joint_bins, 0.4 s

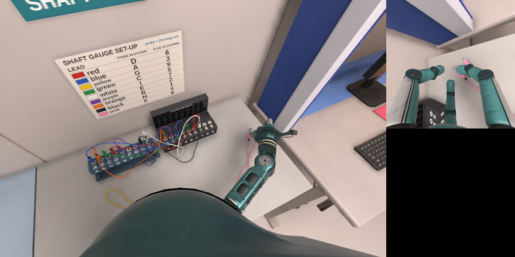R joints 55 11 85 75 -25 106, 478 -416 992, 65 -40 -64, -55 33 -77, 30, tips 0 -23 152, 20 11 152, -20 12 152. Torso joints 784. Base. Camera 100 -14 1667, 55 -11 -83, -20 -98 0

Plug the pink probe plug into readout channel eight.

128 128 127 130 128 126 52 128 128 128 128 128 128 128 128 128 100 128 128 128
